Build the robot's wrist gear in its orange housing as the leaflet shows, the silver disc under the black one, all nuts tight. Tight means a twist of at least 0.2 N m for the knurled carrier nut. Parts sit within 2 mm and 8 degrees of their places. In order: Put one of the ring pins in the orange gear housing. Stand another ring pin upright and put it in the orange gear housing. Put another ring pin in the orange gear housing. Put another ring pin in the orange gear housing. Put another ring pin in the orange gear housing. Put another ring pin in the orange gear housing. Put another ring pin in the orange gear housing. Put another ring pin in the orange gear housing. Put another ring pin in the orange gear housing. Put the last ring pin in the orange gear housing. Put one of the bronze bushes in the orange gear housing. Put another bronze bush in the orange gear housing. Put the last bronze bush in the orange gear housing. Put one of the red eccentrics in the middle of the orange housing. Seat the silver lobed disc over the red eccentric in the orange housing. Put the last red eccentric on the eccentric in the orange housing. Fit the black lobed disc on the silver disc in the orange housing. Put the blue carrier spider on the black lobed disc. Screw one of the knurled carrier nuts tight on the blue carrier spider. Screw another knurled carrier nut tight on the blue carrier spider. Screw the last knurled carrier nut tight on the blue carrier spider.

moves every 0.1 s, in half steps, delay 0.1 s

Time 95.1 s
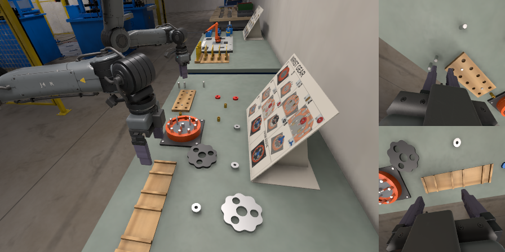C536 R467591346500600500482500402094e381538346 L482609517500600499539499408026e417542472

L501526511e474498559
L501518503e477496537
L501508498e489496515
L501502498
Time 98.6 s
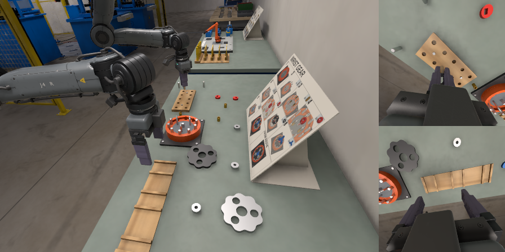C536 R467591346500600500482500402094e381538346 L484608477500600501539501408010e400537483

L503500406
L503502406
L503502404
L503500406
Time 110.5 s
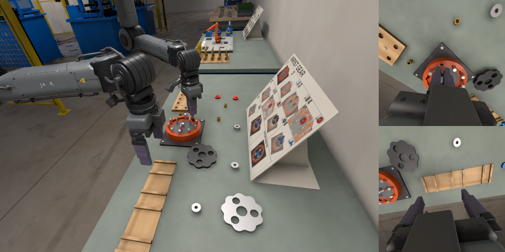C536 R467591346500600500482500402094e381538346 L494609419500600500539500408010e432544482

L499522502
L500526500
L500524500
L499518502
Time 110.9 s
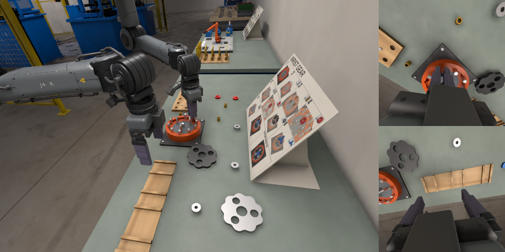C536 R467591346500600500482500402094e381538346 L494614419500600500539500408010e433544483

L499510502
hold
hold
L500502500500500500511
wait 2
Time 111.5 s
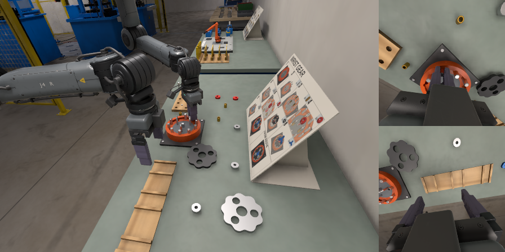C536 R467591346500600500482500402094e381538346 L494616419500600500539500408010e433544483

hold
hold
hold
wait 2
L500484500
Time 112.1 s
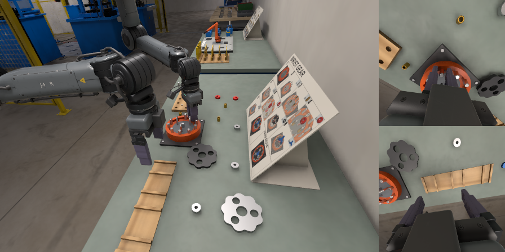C536 R467591346500600500482500402094e381538346 L494617419500600500539500408021e434544483

L500470500
L500478500
Le509500499
hold
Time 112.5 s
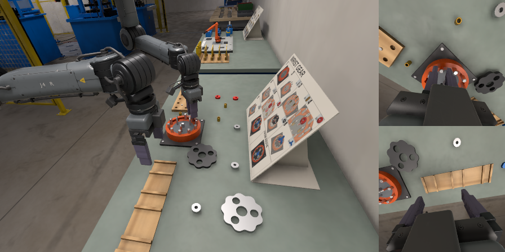C536 R467591346500600500482500402094e381538346 L494612419500600500539500408021e433544483

Le517500499
hold
L501492504500500500505e508500494
L496474511
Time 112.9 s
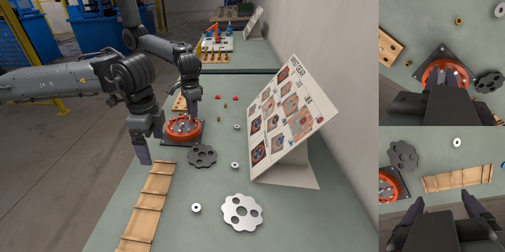C536 R467591346500600500482500402094e381538346 L494612419500600500539500408021e436544482

L493466532500496500500
L485480563500492500500
L483496587502492501500
L482500604502490501500
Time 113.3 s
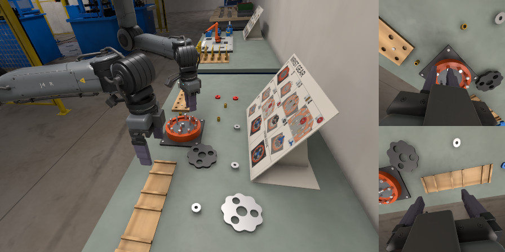C536 R467591346500600500482500402094e381538346 L492607429501600500543500410026e425543485

L480500607500490500500
L478502609500490500500
L478502607500488500500
L478500607500488500500
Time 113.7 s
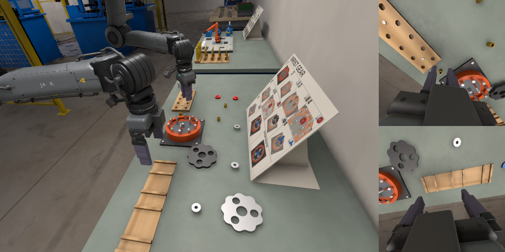C536 R467591346500600500482500402094e381538346 L487607453500600500550500413026e409540489

L478500607502490501500e456486481
L480500607502490501500e470490471
L482500608500490500500e477494461
L478500607500488500500
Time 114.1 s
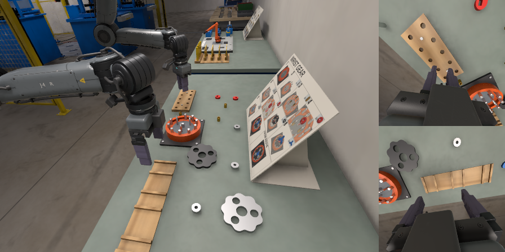C536 R467591346500600500482500402094e381538346 L482607477500600500557500418026e400538482

L480500607502488501500
L482500610502490501500
L480500607502490501500e552516459
L480500603502490501500e565518476
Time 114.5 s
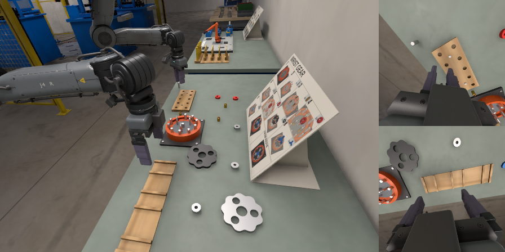C536 R467591346500600500482500402094e381538346 L476607504500600499564499423026e407539471

L484504590502490501500e554512497
L491514563500492500500e512504527
L495524539e475496549
L498526518e459490552
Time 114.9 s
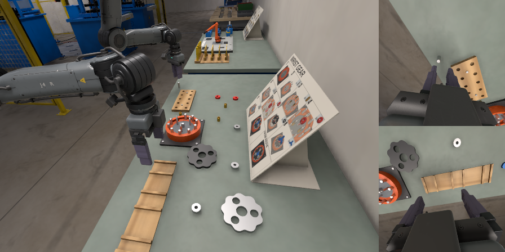C536 R467591346500600500482500402094e381538346 L474610518500600499568499427026e410541475

L501522504502500501500
L501512498
hold
hold
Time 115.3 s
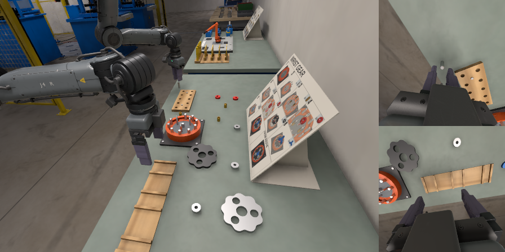C536 R467591346500600500482500402094e381538346 L473614519499600500568500427026e405539480

L502500501
hold
hold
L500506500
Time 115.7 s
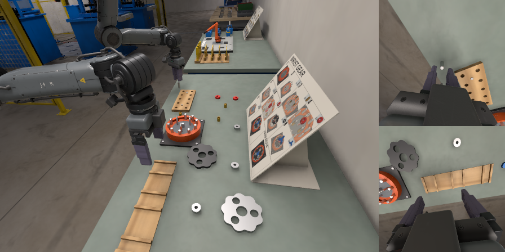C536 R467591346500600500482500402094e381538346 L473614519500600500568500427026e405539480

L502514501
L502524501
L499532502
L499528502
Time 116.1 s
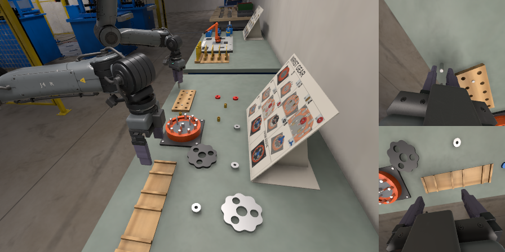C536 R467591346500600500482500402094e381538346 L474619519499600500568500427026e402538486

L500518500
L502508501501500498500
hold
hold
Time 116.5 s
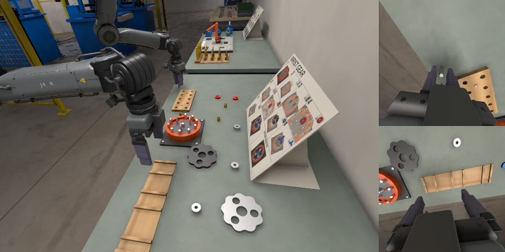C536 R467591346500600500482500402094e381538346 L474621520500600500568500427026e401537488

L500500500500500500473
hold
hold
hold
hold
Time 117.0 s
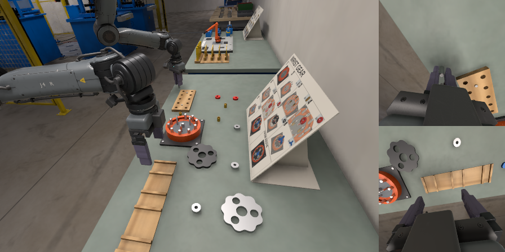C536 R467591346500600500482500402094e381538346 L474621520500600500568500427011e401537488

hold
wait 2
L500488487
L501472471
L504454446
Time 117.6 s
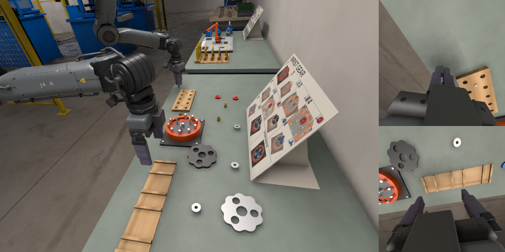C536 R467591346500600500482500402094e381538346 L474619518500600500568500427010e401537485

L502442427
L502452412
L504468406
L504484406
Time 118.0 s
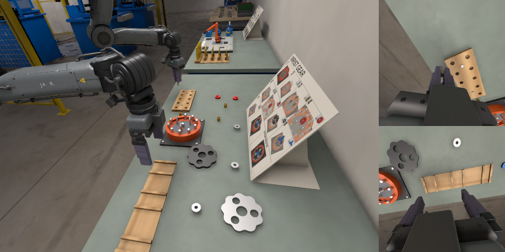C536 R467591346500600500482500402094e381538346 L475608498500600500568500427010e397536473

L504496406
L503502404
L502502401
L502500401
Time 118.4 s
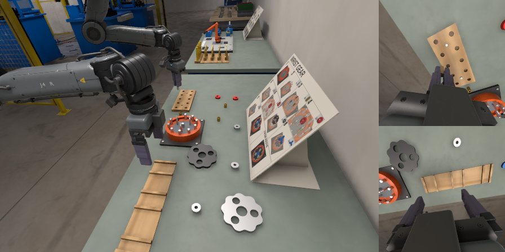C536 R467591346500600500482500402094e381538346 L475607477500600501568501427010e392533488

L504500402
L503500404
L501500405
L501500403
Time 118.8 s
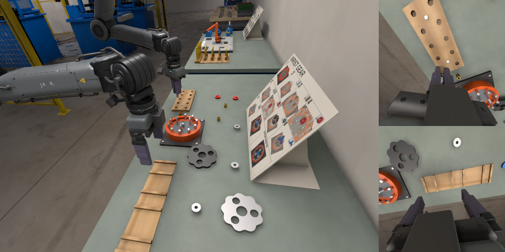C536 R467591346500600500482500402094e381538346 L476607458500600501568501427010e401535499

L503500404
L503500404
L503500406
L502500412
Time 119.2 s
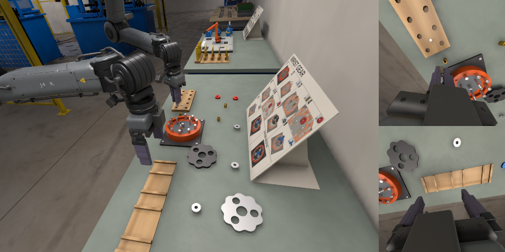C536 R467591346500600500482500402094e381538346 L477607434500600501568500427010e415540498

L502498425
L503500448
L501502473
L499508489
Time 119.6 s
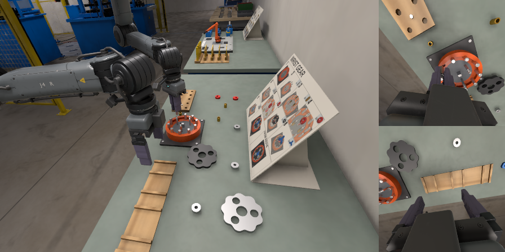C536 R467591346500600500482500402094e381538346 L477608422500600500568500427010e422542492

L499512496
hold
L499502502
hold
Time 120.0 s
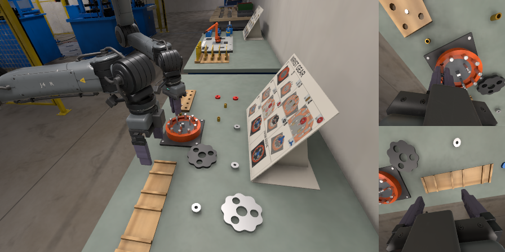C536 R467591346500600500482500402094e381538346 L477609421500600500568500427010e423542492

hold
hold
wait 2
L500508500
L500516500
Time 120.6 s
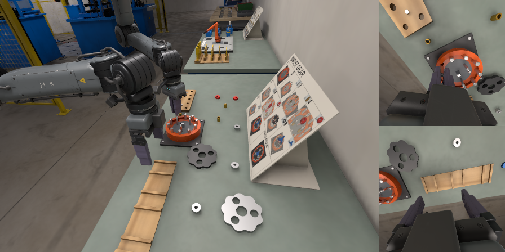C536 R467591346500600500482500402094e381538346 L477610422500600500568500427010e423542493

L502522501
L502526501
L500524500e518502502
L500516500
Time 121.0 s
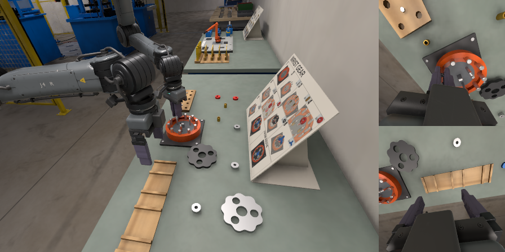C536 R467591346500600500482500402094e381538346 L477615422500600500568500427010e427543493

L500508500
hold
hold
L500502500500500500511
hold
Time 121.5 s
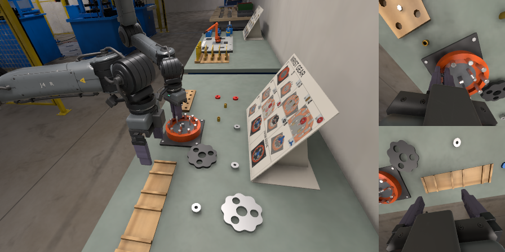C536 R467591346500600500482500402094e381538346 L477616422500600500568500427010e427543493

hold
hold
hold
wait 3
L501482503500502500500
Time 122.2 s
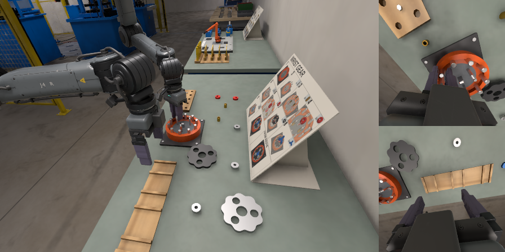C536 R467591346500600500482500402094e381538346 L477617422500600500568500427021e427543493

L501464504500506500507
L499440515500522500500
L502424530500540500500
L504440546500558500500
